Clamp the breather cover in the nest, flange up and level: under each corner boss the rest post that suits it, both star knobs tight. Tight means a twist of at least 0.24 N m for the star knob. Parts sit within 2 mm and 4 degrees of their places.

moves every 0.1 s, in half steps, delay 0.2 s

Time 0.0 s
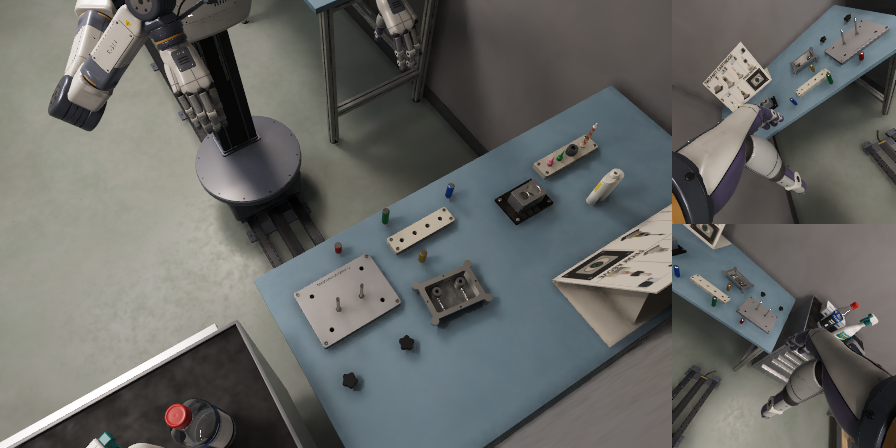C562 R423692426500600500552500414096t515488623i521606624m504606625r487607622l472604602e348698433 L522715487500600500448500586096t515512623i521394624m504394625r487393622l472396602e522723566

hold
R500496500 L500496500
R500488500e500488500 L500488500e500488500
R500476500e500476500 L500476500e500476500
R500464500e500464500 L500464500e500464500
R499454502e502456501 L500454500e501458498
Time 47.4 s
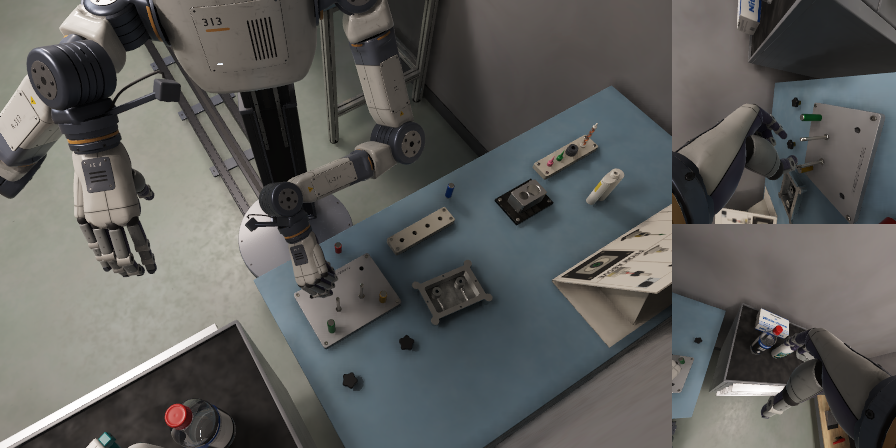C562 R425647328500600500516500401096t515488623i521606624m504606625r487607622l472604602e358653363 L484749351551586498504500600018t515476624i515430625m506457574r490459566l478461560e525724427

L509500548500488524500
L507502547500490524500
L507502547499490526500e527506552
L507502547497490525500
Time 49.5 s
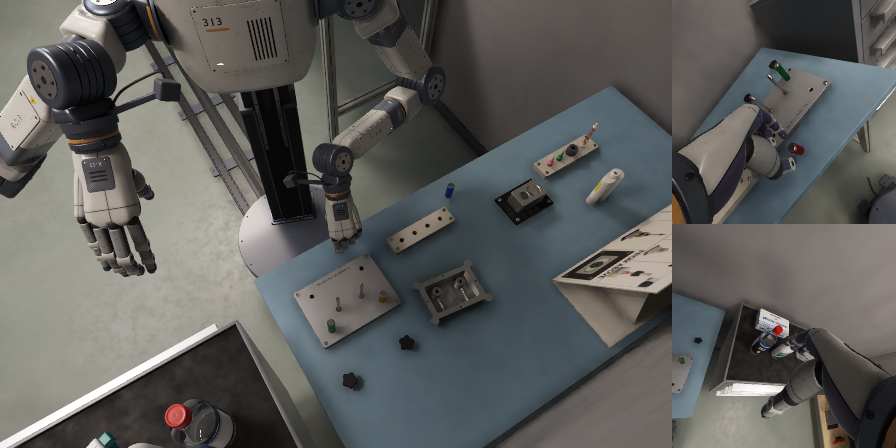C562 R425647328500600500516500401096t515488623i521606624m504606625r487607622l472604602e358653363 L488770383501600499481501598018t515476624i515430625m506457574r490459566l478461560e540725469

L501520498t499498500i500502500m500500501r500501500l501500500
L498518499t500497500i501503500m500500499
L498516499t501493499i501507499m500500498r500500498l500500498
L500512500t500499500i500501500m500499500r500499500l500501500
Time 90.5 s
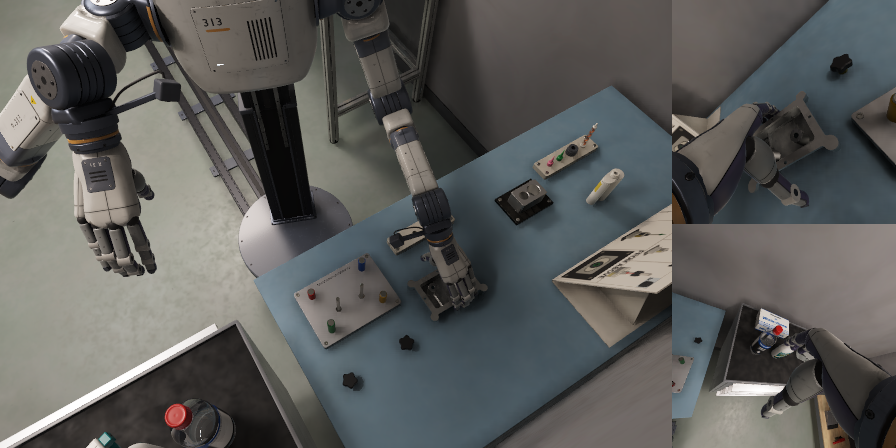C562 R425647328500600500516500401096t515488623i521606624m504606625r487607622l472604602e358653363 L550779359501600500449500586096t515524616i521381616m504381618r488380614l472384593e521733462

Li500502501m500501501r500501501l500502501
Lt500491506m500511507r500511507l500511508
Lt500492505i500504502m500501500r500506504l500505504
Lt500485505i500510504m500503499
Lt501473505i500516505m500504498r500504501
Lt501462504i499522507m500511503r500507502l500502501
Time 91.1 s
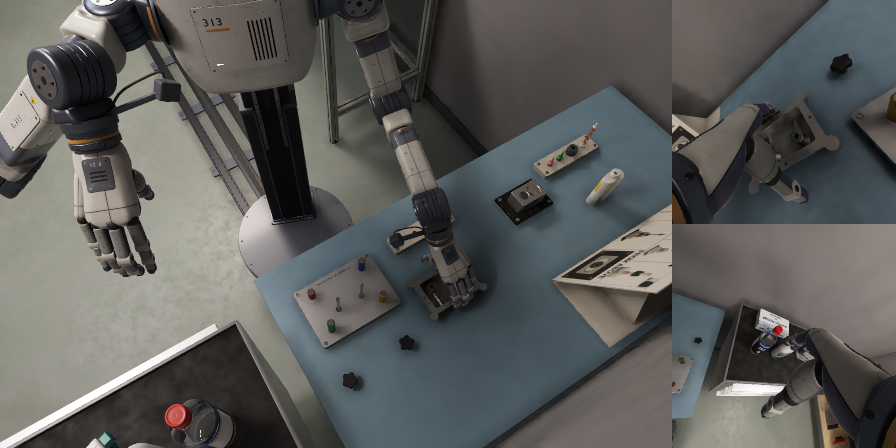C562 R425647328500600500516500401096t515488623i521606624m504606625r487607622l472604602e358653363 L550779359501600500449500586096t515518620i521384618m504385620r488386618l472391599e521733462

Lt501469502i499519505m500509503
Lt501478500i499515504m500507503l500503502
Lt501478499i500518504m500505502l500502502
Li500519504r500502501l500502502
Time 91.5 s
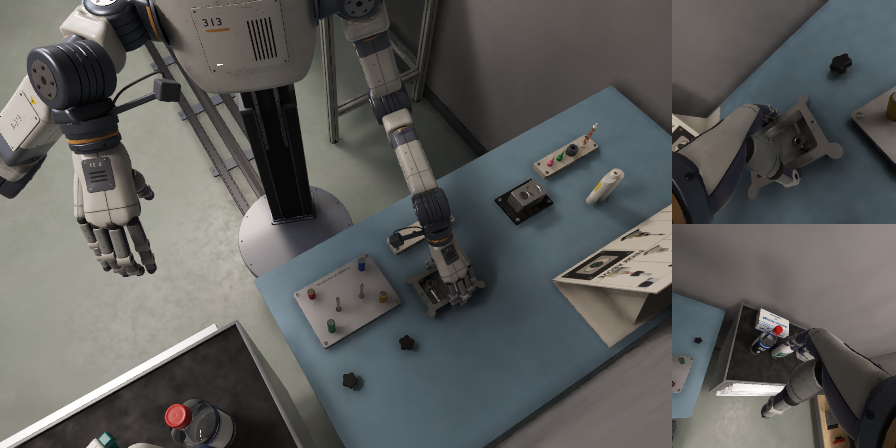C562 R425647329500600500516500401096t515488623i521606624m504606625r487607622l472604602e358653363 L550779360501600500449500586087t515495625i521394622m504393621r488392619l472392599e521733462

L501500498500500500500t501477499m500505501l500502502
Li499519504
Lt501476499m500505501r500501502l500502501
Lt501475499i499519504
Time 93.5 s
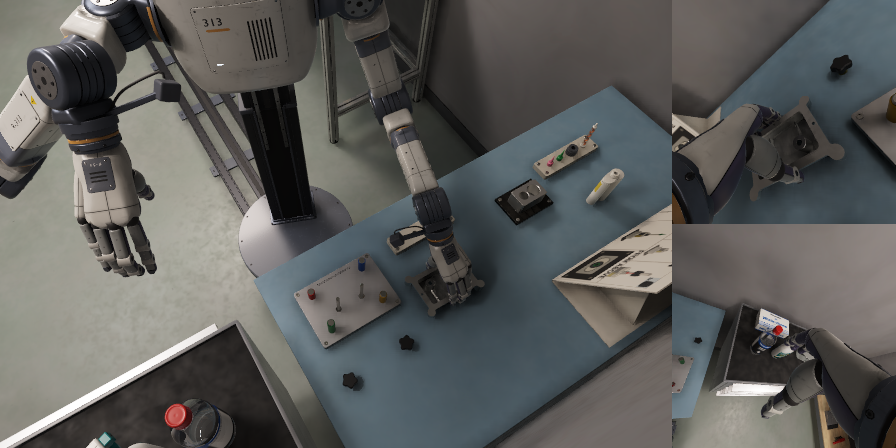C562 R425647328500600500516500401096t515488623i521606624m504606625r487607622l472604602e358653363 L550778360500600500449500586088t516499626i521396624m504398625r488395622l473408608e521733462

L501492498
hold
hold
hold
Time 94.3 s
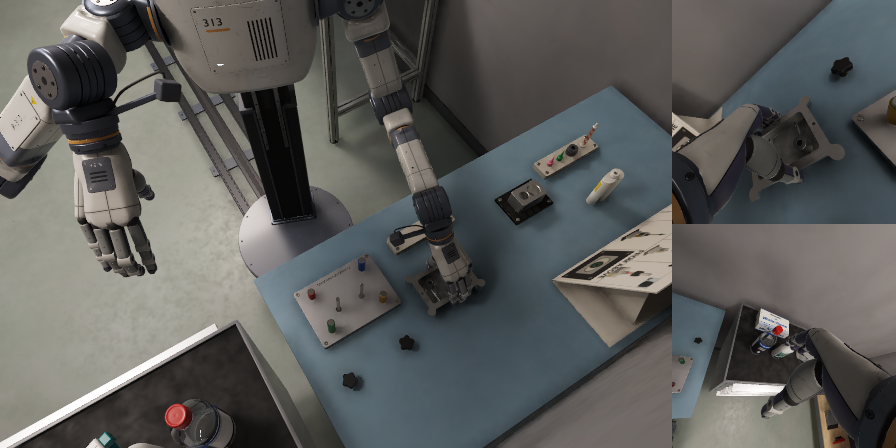C562 R426647328500600500516500401096t515488623i521606624m504606625r487607622l472604602e358653363 L550776359501600500449500586088t516500626i521396624m504398625r488395622l473408608e522733462

L499472502500506500500
L497472501500512500500
L497474501500516500500e530490507
L497476501500518500500
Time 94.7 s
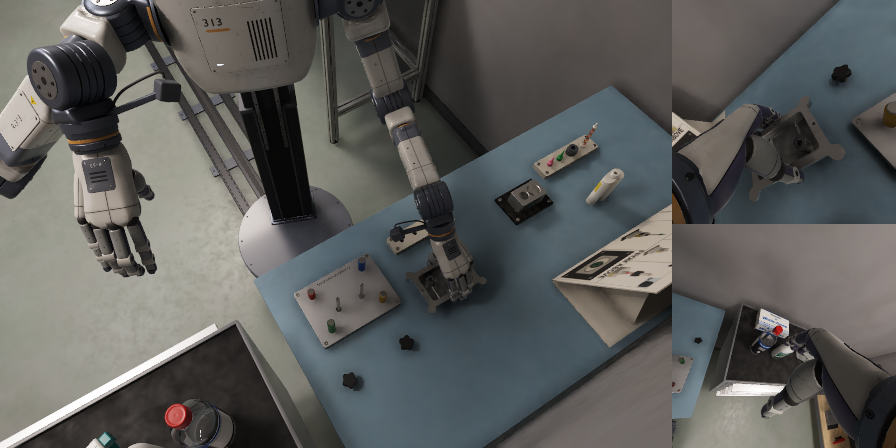C562 R425647328500600500516500401096t515488623i521606624m504606625r487607622l472604602e358653363 L550771359500600500453500588088t516500626i521396624m504398625r488395622l473408608e524732462

L497478501500518500500
L496478500500518500500
L496480498500516500500
L498482499500514500500
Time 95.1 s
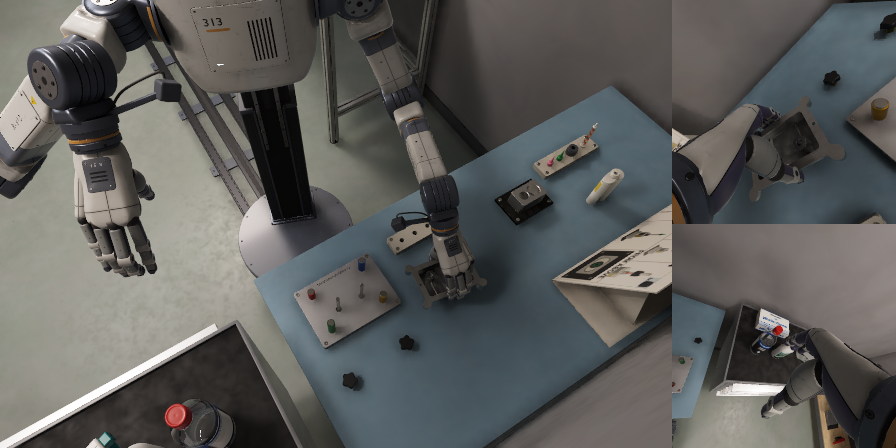C562 R426647328500600500516500401096t515488623i521606624m504606625r487607622l472604602e358653363 L549767360501600500465500594088t516500626i521396624m504398625r488395622l473408608e530730464

L497486501500512500500t502457496i500528503m500511500l500497499
L497490501500508500500
hold
hold
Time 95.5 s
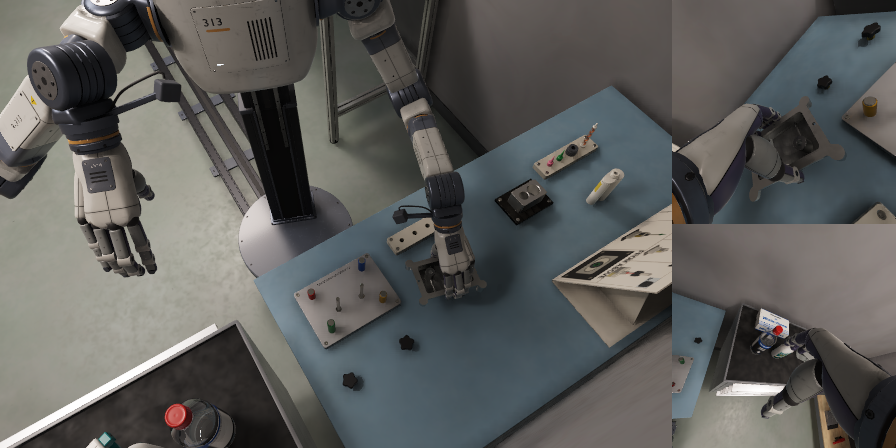C562 R426647328500600500516500401096t515488623i521606624m504606625r487607622l472604602e358653363 L549765360501600500473500596088t516499626i521396624m504398625r488395622l473406607e533729464

hold
L496492498500508500500
L494486499498516499500
L492480498498524499500
L487478499500528500500
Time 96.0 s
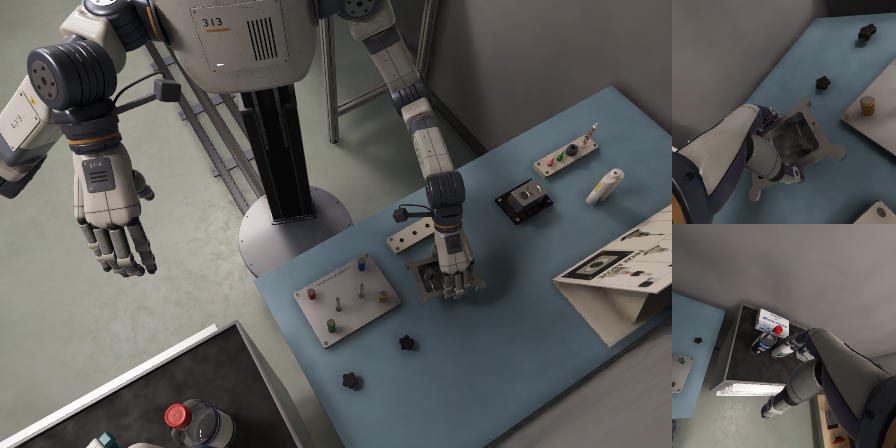C562 R425647328500600500516500401096t515488623i521606624m504606625r487607622l472604602e358653363 L548764359501600500477500597088t516499626i521396624m504398625r488395622l472405607e535728464

L486474496500530500500
L486474498500532500500t501457496m500510500
L486474498500532500500
L486474498500532500500
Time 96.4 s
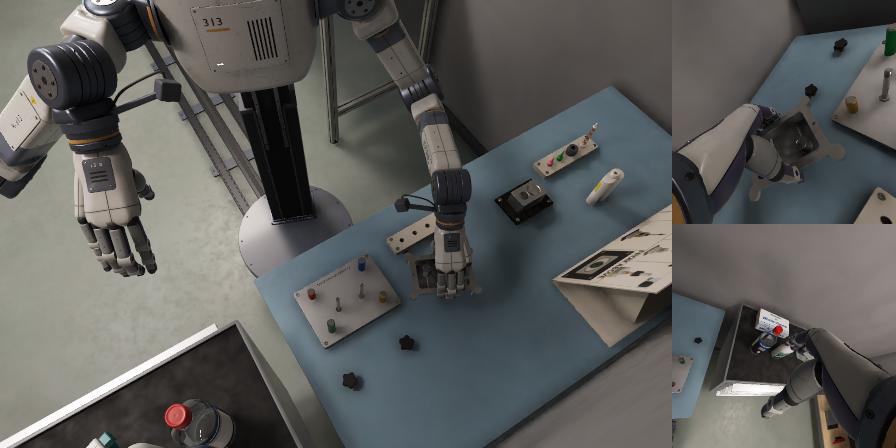C562 R425647328500600500516500401096t515488623i521606624m504606625r487607622l472604602e358653363 L546760359501600500498500600088t516499626i521396624m504398625r488395622l472405607e543724464

L486474496499532502500
L486476498499532502500
L486476498500532500500
L487474499500532500500
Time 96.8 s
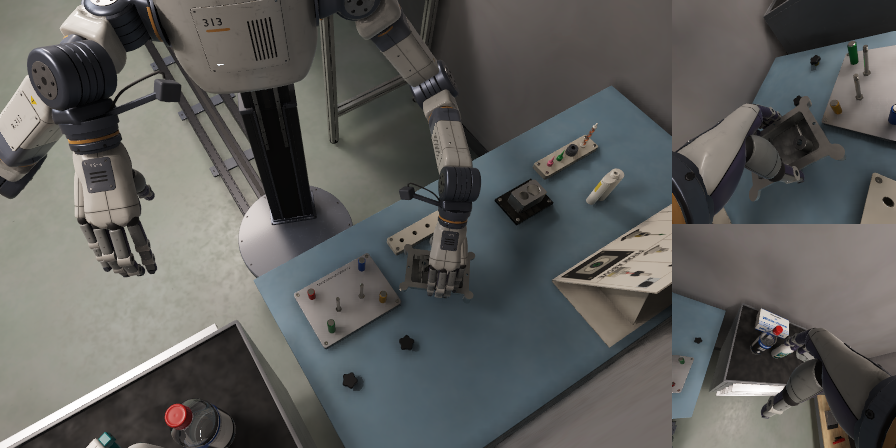C562 R425647328500600500516500401096t515488623i521606624m504606625r487607622l472604602e358653363 L543755358501600499522500598088t516499626i521396624m504397624r488395622l472405607e549720462

L487476499500532500500
L486478498500532500500
L482484496500532500500
L480488495500532500500
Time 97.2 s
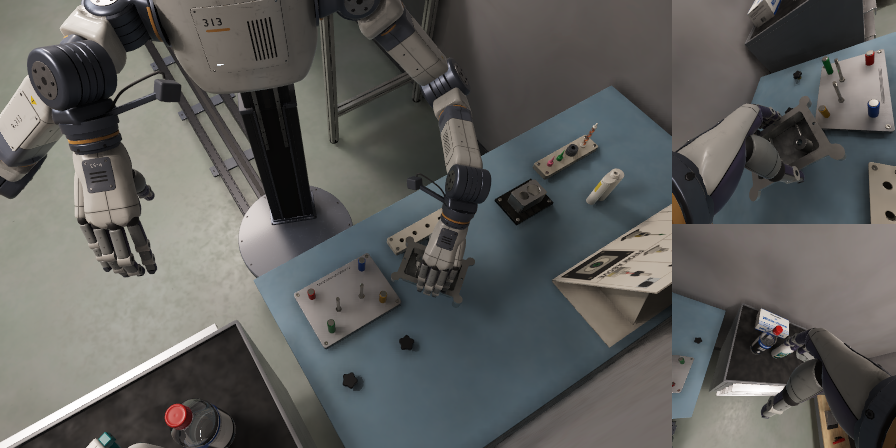C562 R425647328500600500516500401096t515488623i521606624m504606625r487607622l472604602e358653363 L540750358501600499544500590088t516499626i521396624m504397624r488395622l472405607e554716458

L477492496502532501500t500456496m501510500r500504501
L477496498502532501500
L477496496499532502500
L476496495499532502500
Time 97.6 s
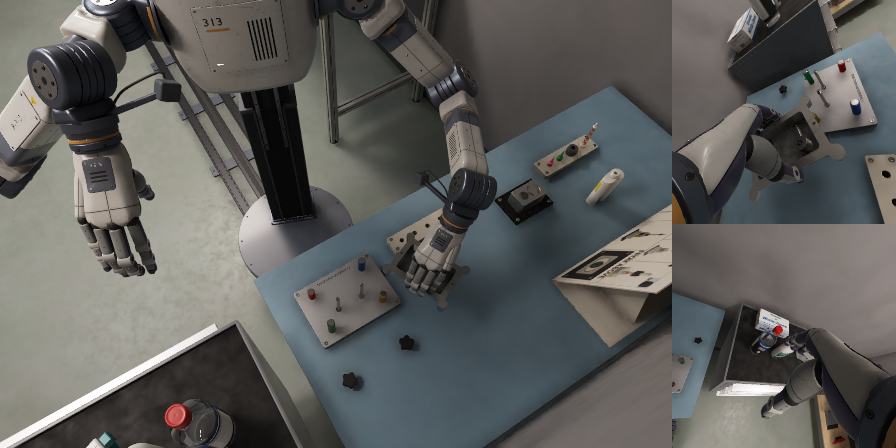C562 R425647328500600500516500401096t515488623i521606624m504606625r487607622l472604602e358653363 L535749357501600500564500577088t516499626i521396624m504397624r488395622l472405607e556714453

L476496495500532500500
L476498495500532500500
L475498497500532500500
L475498497500532500500
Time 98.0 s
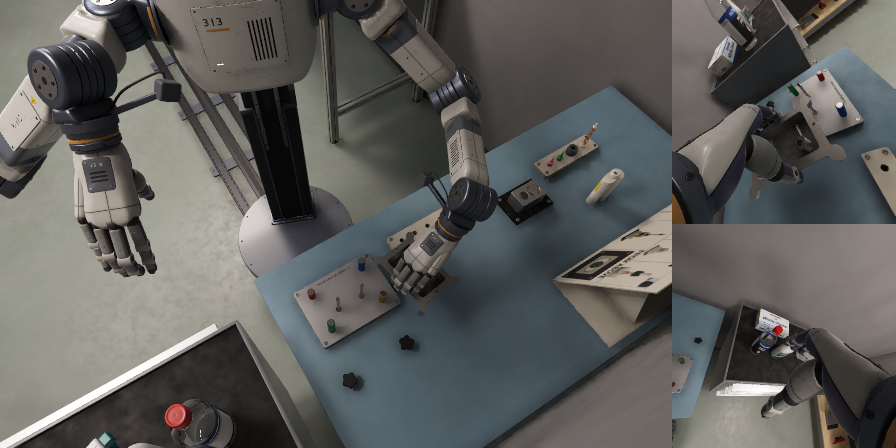C562 R425647328500600500516500401096t515488623i521606624m504606625r487607622l472604602e358653363 L531748356500600500580500559088t515499626i521396624m505397624r488395622l472405607e556713447

L476498495500530500500
L476498495502530501500
L475496497502532501500t502456496i499527503m500510500
L475496497500532500500
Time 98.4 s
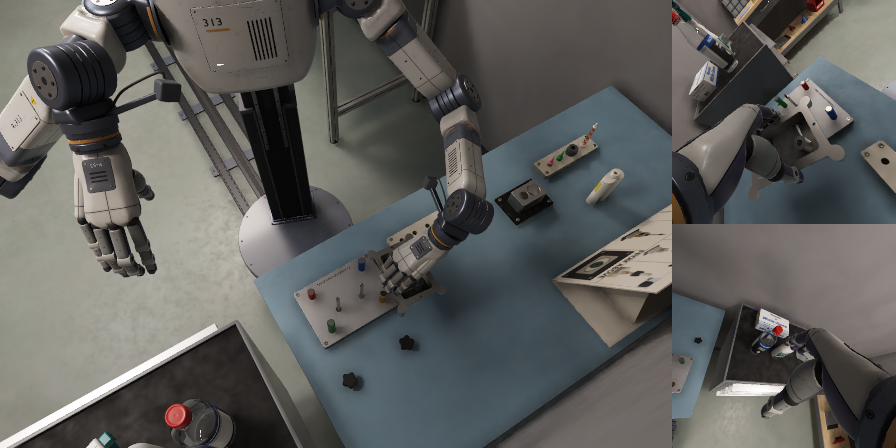C562 R425647328500600500516500401096t515488623i521606624m504606625r487607622l472604602e358653363 L526749355500600500592500539088t515499626i521396624m505397624r488395622l472405607e555712440

L476496495500532500500
L476498495500532500500
L476496495499532502500
L477498498500532500500
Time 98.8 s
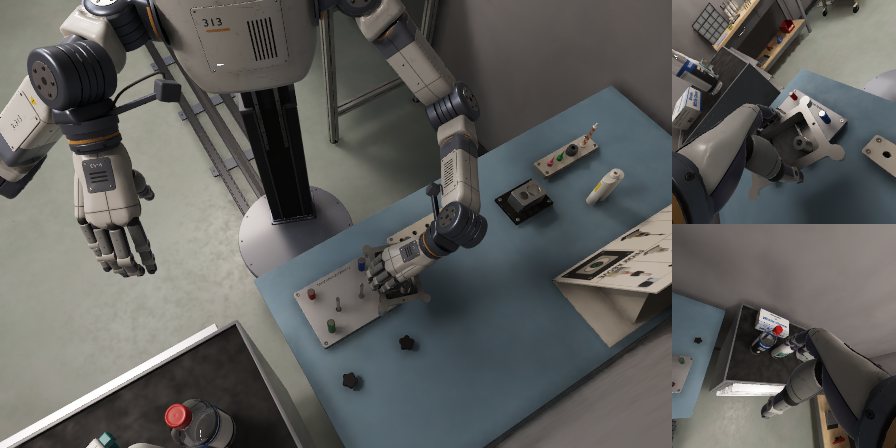C562 R425647328500600500516500401096t515488623i521606624m504606625r487607622l472604602e358653363 L520749354500600501599500516088t515499626i521396624m504397624r488395622l472405607e553711433

L477496496500532500500
L476496495502532501500t503456496
L476496495502532501500
L476498495500532500500
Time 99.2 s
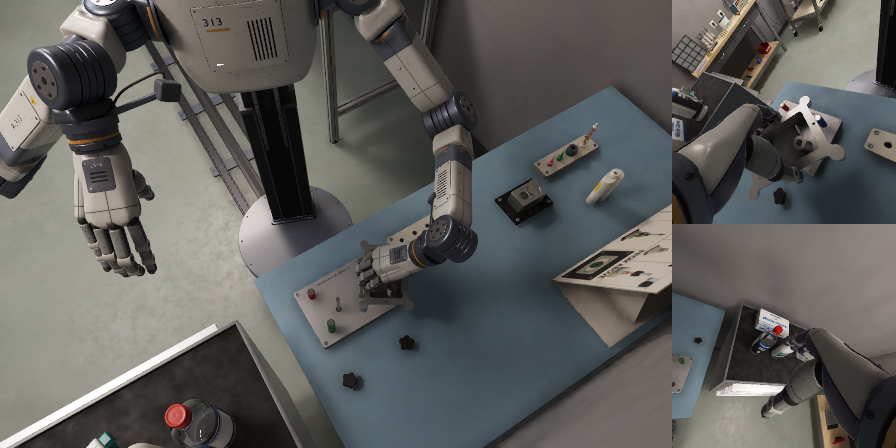C562 R425647328500600500516500401096t515488623i521606624m504606625r487607622l472604602e358653363 L515749354500600501600500493088t515499626i521396624m504397624r488395622l472405607e550710425

L477498496500532500500
L477498498500532500500
L475496497500532500500
L475496497500532500500e493478466
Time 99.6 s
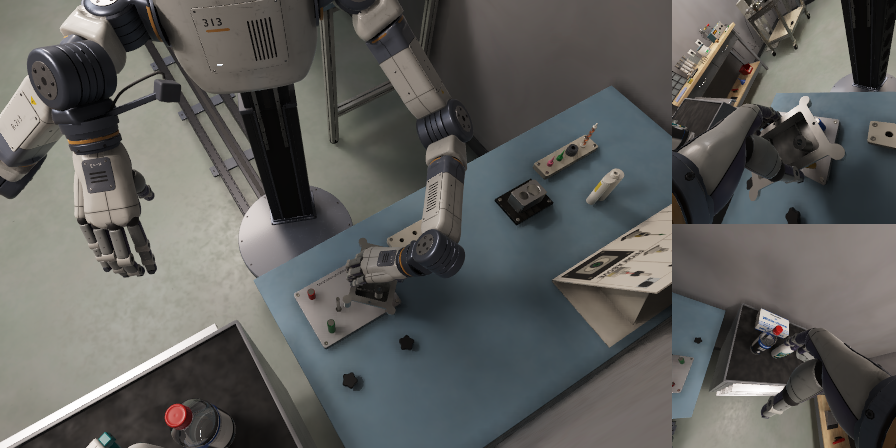C562 R425647328500600500516500401096t515488623i521606624m504606625r487607622l472604602e358653363 L511749353500600501595500469088t516499626i521396624m504397624r488395622l472405607e546708418

L475498497500532500500e499470464
L477498496500532500500e499470464
L475498497500532500500e492472464
L476496495500532500500e490472465
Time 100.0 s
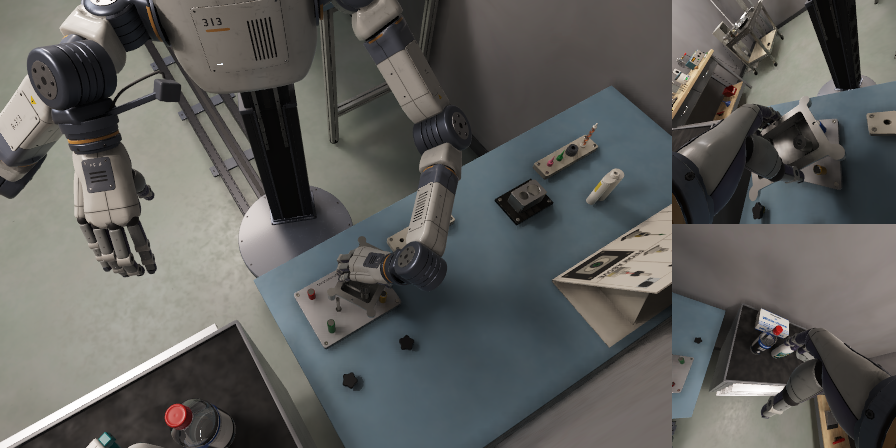C562 R425647328500600500516500401096t515488623i521606624m504606625r487607622l472604602e358653363 L505749352501600501585500448088t516499626i521396624m504397624r488395622l472405607e545703411

L475496497500532500500e488472464
L475496497500532500500e488472464
L477496496500530500500e485472465
L477500496502530501500e482474468
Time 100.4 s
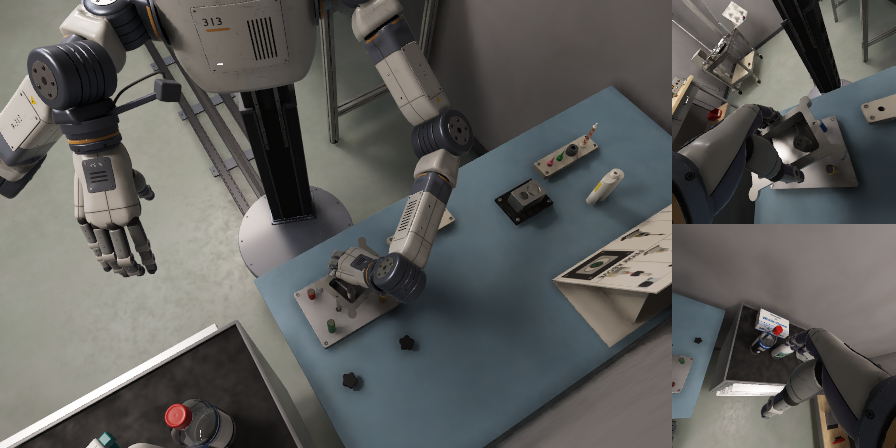C562 R425647328500600500516500401096t515488623i521606624m504606625r487607622l472604602e358653363 L500749351501600501570500429088t516499626i521396624m504397624r488395622l472405607e542697404

L479510497502526501500
L486518498500520500500
L491520500
L497518501
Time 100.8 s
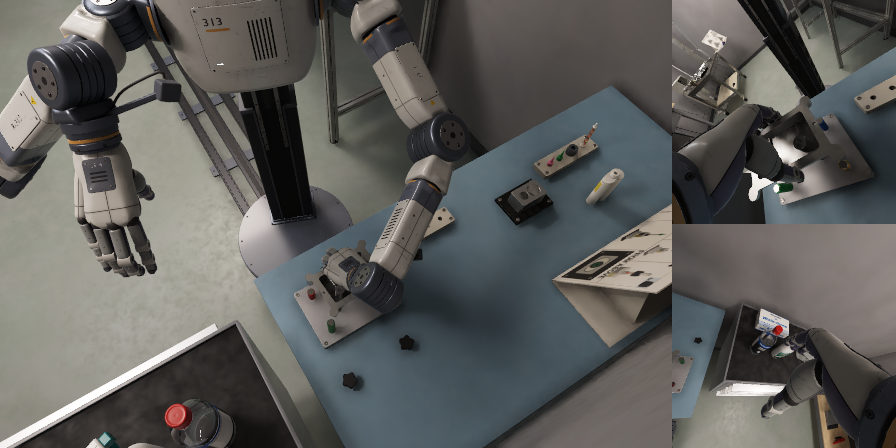C562 R425647328500600500516500401096t515488623i521606624m504606625r487607622l472604602e358653363 L496750350501600502555501416088t516499626i521396624m504397624r488395622l472405607e538694399

L499510502500500500500
hold
hold
hold
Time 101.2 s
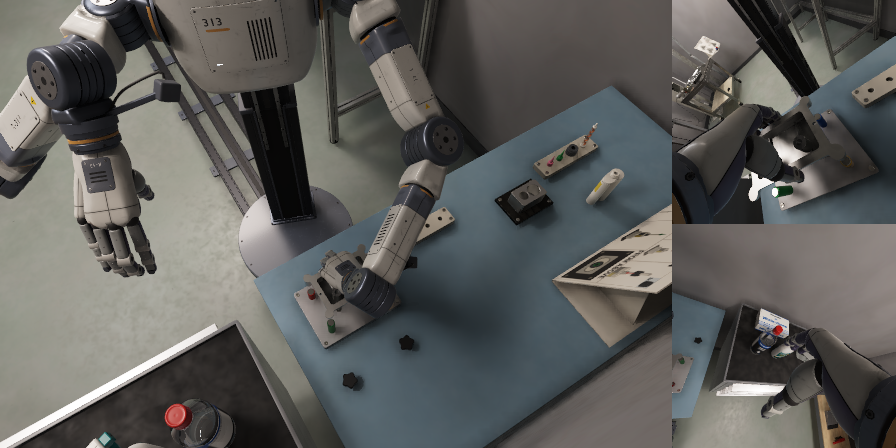C562 R425647328500600500516500401096t515488623i521606624m504606625r487607622l472604602e358653363 L495754350502600501552500415088t516499626i521396624m504397624r488395622l472405607e537695398

L503498499498500499500
L503498497
L503500497498502499500
L501500498t502455496i499527504m500510500r501505501
L500500500
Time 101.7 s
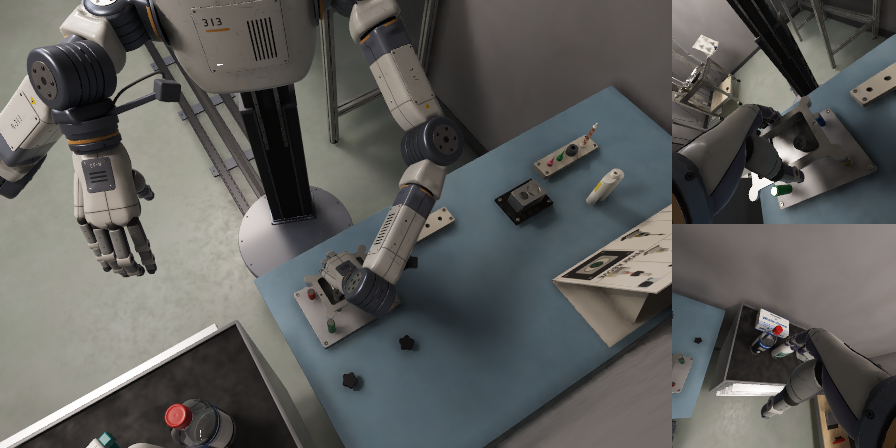C562 R425647328500600500516500401096t515488623i521606624m504606625r487607622l472604602e358653363 L496754350502600500552499415088t516499626i521396624m504397624r488395622l472405607e537695398

hold
hold
hold
L499498502499500502500
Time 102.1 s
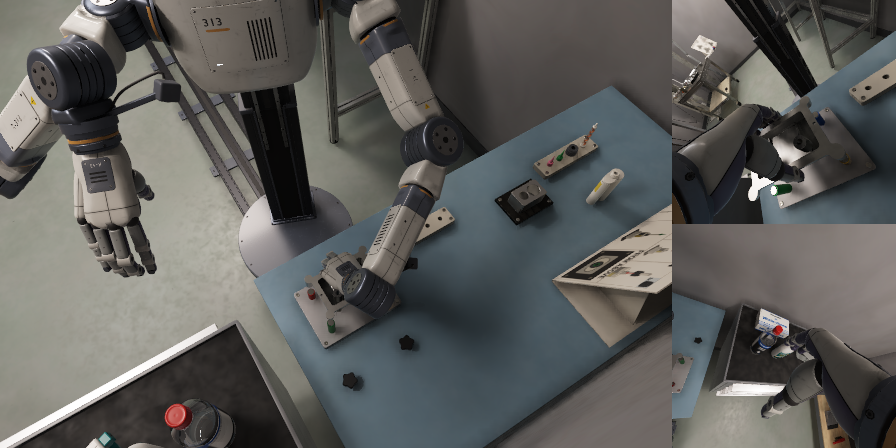C562 R425647328500600500516500401096t515488623i521606624m504606625r487607622l472604602e358653363 L496754350503600500552499414088t516498626i521395624m504397624r488395622l472405607e537695398

L497498501
L498500499
L498500499
L500502500
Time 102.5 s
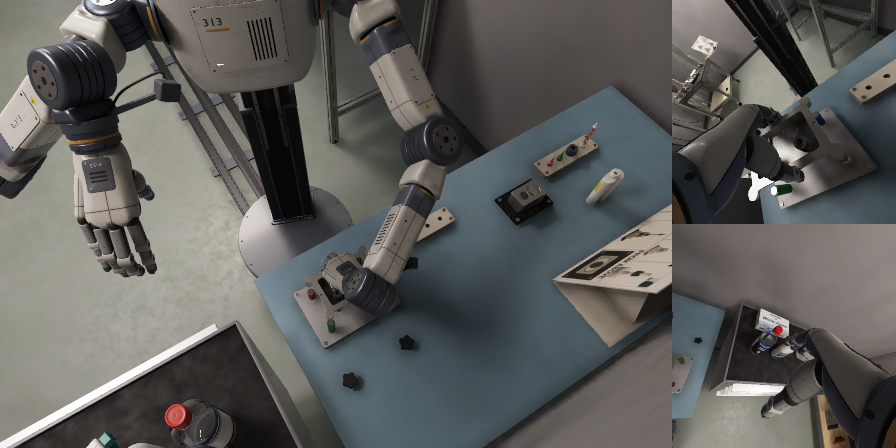C562 R425647328500600500516500401096t515488623i521606624m504606625r487607622l472604602e358653363 L496755350502600500552499414088t516498626i521395624m504397624r488395622l472405607e537695399

hold
L499502502
L500502500
L500504500
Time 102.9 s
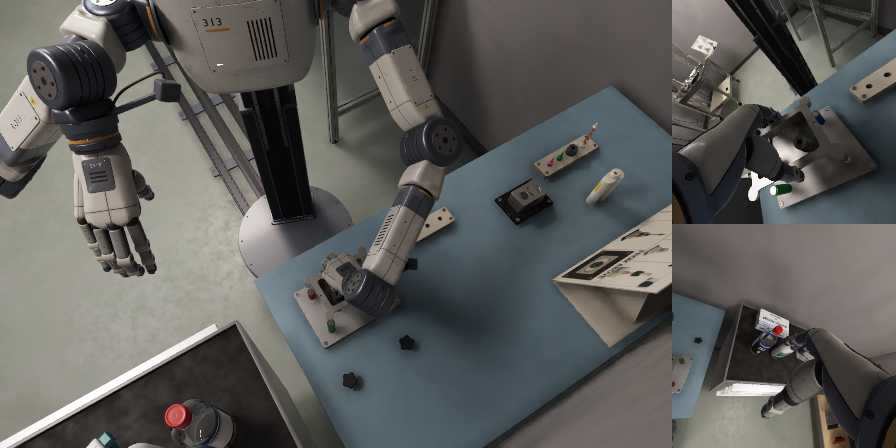C562 R425647328500600500516500401096t515488623i521606624m504606625r487607622l472604602e358653363 L496756350502600500552499414088t516498626i521395624m504397624r488395622l472405607e536695399

L500502500
Lt500456496
hold
hold
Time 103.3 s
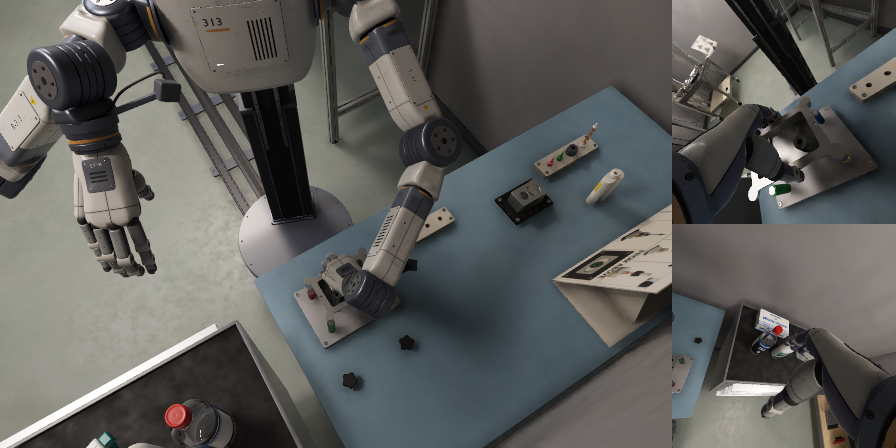C562 R425647328500600500516500401096t515488623i521606624m504606625r487607622l472604602e358653363 L496757350502600500552499414088t516499626i521395624m504397624r488395622l472405607e536696398

L500500500501500498500
L500502500
L499504502501500498500
L499506502
L499508502
L500508500
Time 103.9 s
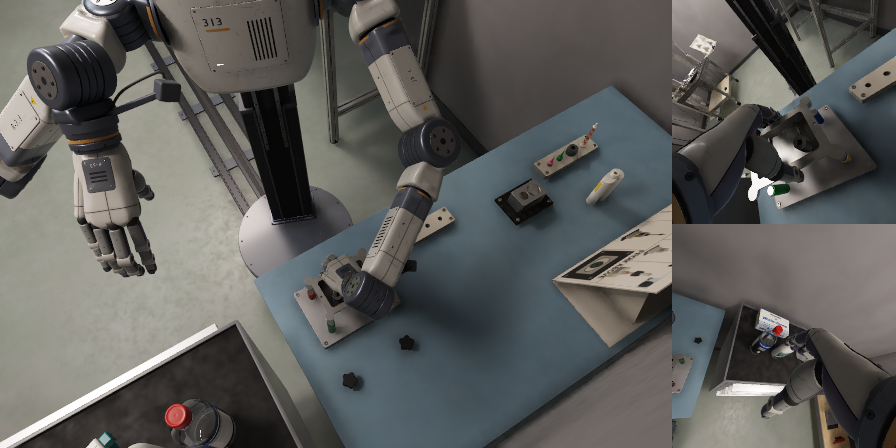C562 R425647328500600500516500401096t515488623i521606624m504606625r487607622l472604602e358653363 L496758350503600500552499414088t515499626i521395624m504397624r488395622l472405607e535696398

L498510499
L498510499
L499512502
L499512502
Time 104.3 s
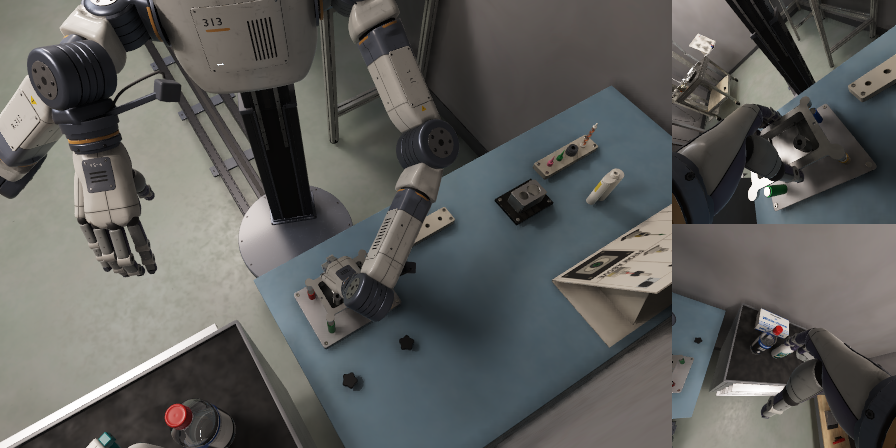C562 R425647328500600500516500401096t515488623i521606624m504606625r487607622l472604602e358653363 L496760350503600500552499414088t516499626i521395624m504397624r488395622l472405607e534697398

L500512500
L500510500
L500510500
L500508500
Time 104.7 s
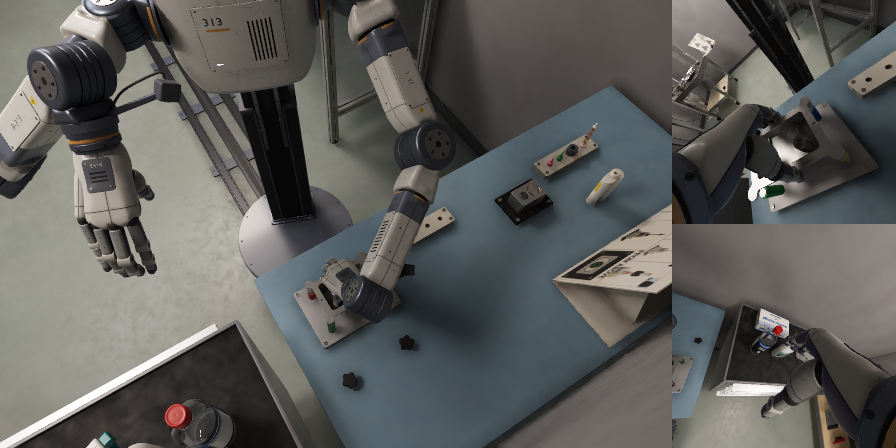C562 R425647328500600500516500401096t515488623i521606624m504606625r487607622l472604602e358653363 L496763350503600500552499414088t515499626i521395624m504397624r488395622l472405607e533698398

L500508500
L500506500
L500504500
L500502500
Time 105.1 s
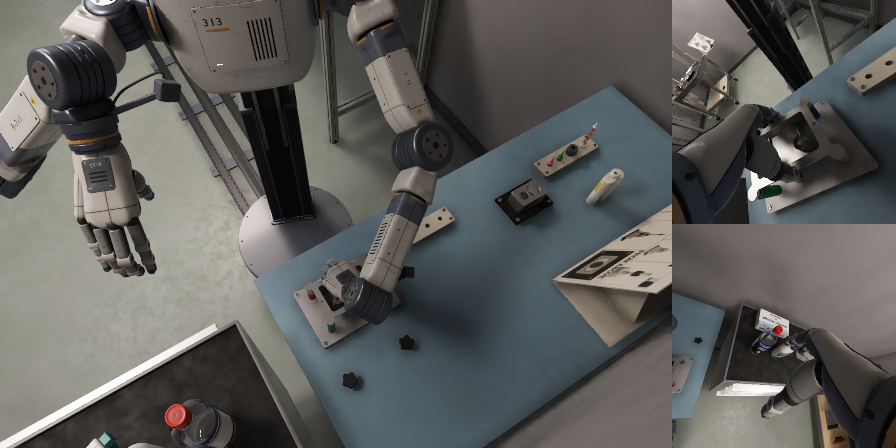C562 R425647328500600500516500401096t515488623i521606624m504606625r487607622l472604602e358653363 L496766350503600500552499414088t515499626i521395624m504397624r488395622l472405607e532698398

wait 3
L500504500t500477500i500514503m500505500r500503501
Lt500501500i500501500m500501500r500500501
Lt500502500i500498499m500498500r500498499l500498499
Lt500504500i500496498m500496500r500496498l500496498
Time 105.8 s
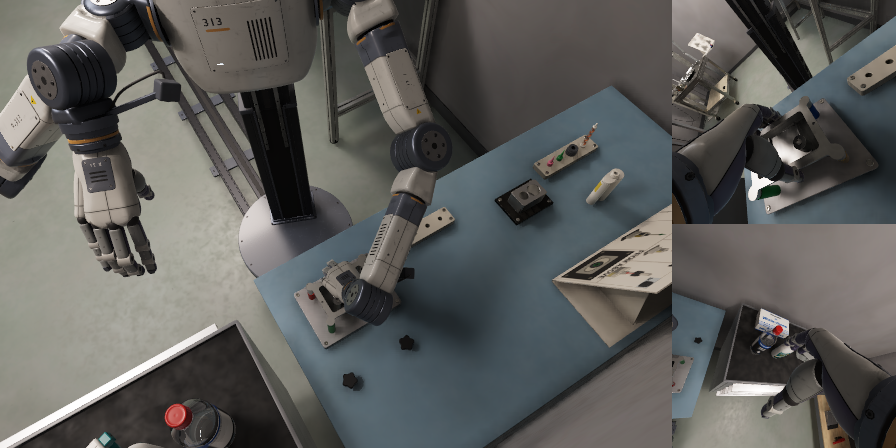C562 R425647328500600500516500401096t515488623i521606624m504606625r487607622l472604602e358653363 L496766350503600501552499414089t515499626i521395624m504397624r488395622l472405607e532698398

L500502500t500508498i500491495m500490498r500492496l499488493
Lt500515495i500489494m500492498r500494497l500487493
Lt500513495i500494497m500496499r500498499l500488493
Li500501501l500495497
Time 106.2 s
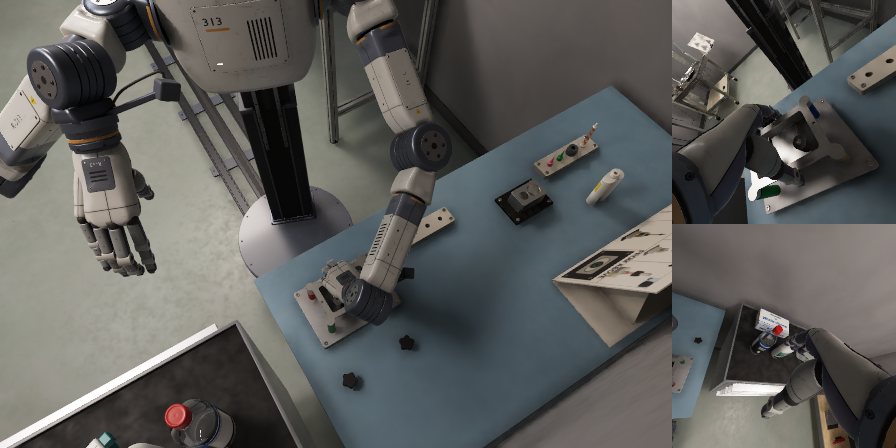C562 R425647328500600500516500401096t515488623i521606624m504606625r487607622l472604602e358653363 L496766350503600500552499414096t515506625i521388620m504390623r488389619l473399604e532698398

Li500506504m500501500l499498499
Lm500501500
Lt500504498i500499500m500497498r499496498l499496497
Lt500504498l500496497
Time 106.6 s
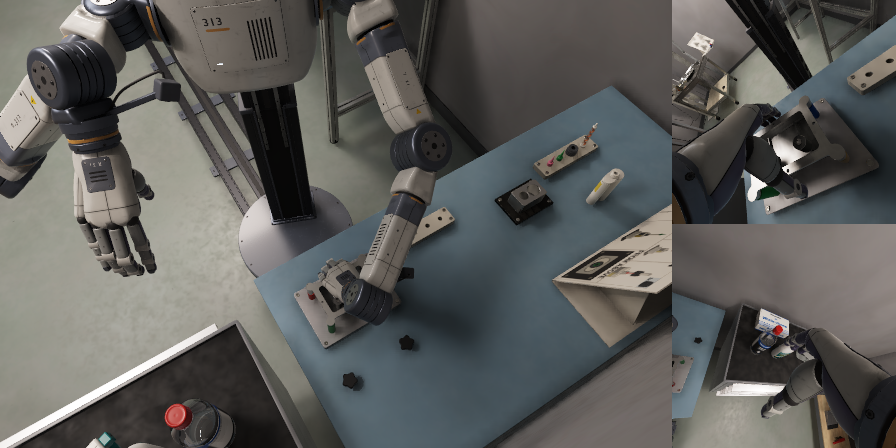C562 R425647328500600500516500401096t515488623i521606624m504606625r487607622l472604602e358653363 L496766350503600500552499414096t515517620i521387620m504388622r488388619l472391599e532698398

Lt500503498i500497498
Lr500499499
hold
hold
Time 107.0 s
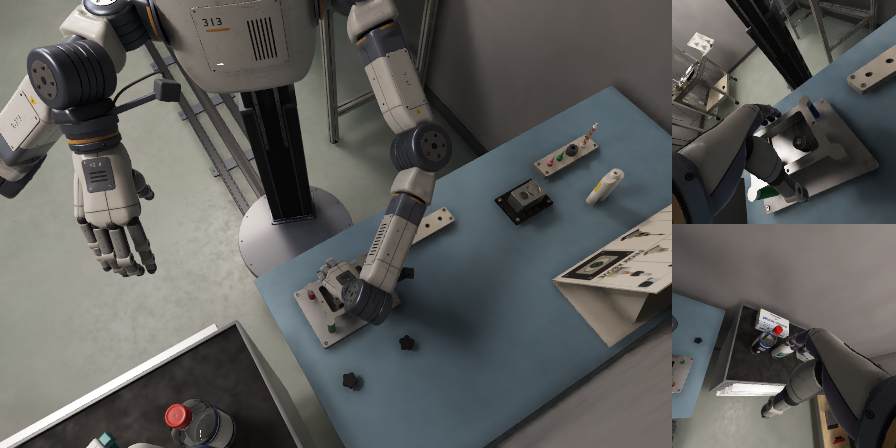C562 R425647328500600500516500401096t515488623i521606624m504606625r487607622l472604602e358653363 L496766350503600500552499414096t515521618i521386619m504385621r487384617l472388596e532698398

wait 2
L500488500
L500472500
L500456500
L500448500500498500500
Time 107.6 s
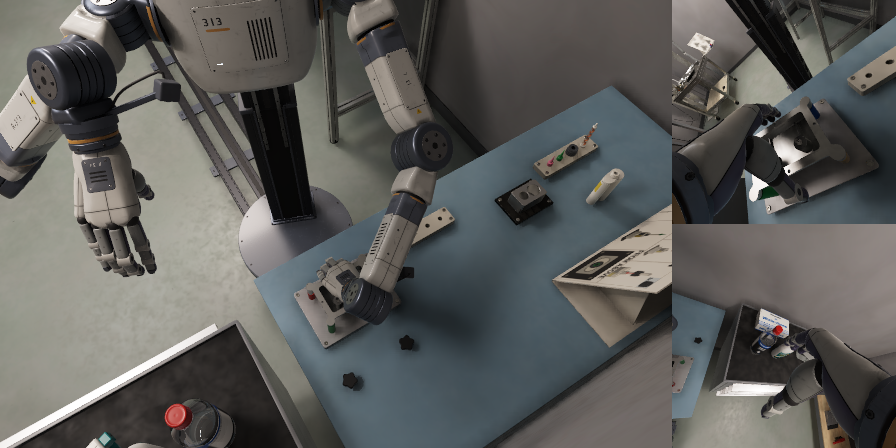C562 R425647328500600500516500401096t515488623i521606624m504606625r487607622l472604602e358653363 L496764350503600500552499414096t515521618i521385619m504385620r487384617l472387596e533698398

L504448495500490500500
L507456494500480500500e525484503
L510474492500470500500
L513492491500466500500i500501500
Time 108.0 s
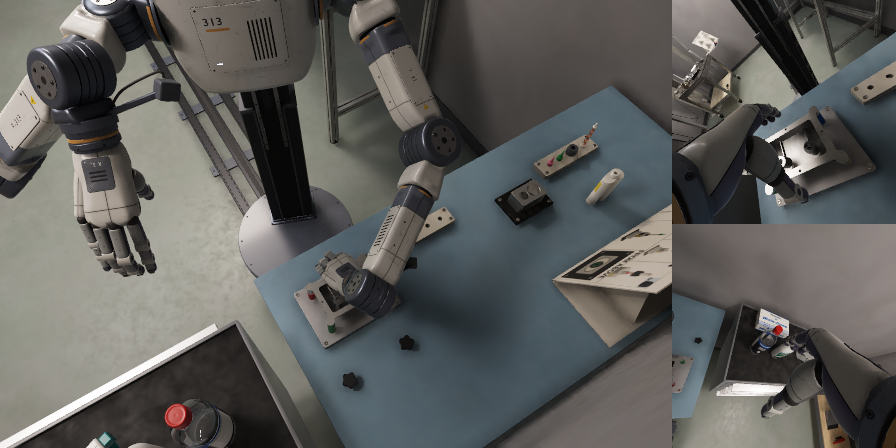C562 R425647328500600500516500401096t515488623i521606624m504606625r487607622l472604602e358653363 L496753349503600500558498418096t515521618i521385619m504385620r487384617l472387596e538695399

L516498490501462503500
L516500490499462502500m500501500r500501500l500501501
L516500490500462500500t500496501i500502501m500502500
L514500489500462500500t499500500i500499500m500501500r500501501
